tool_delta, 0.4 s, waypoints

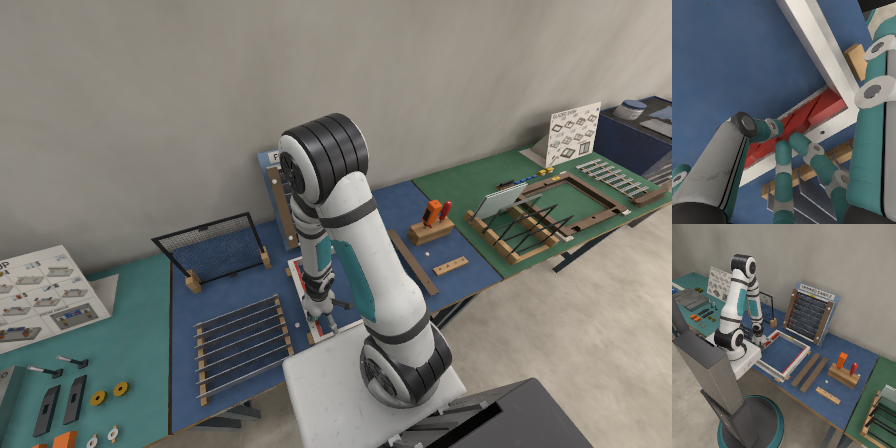R -59 856 318, -5 100 -3, -93 -6 -36, 11, tips 0 -14 145, 110 -36 132, 8 11 146, -8 10 146, -110 -36 132. Base. Camera 922, 0 76 64, 100 0 0

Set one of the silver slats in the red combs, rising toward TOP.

R474517478501505504508t500497502i504499496m502504501r498503501l496499496 B500500500
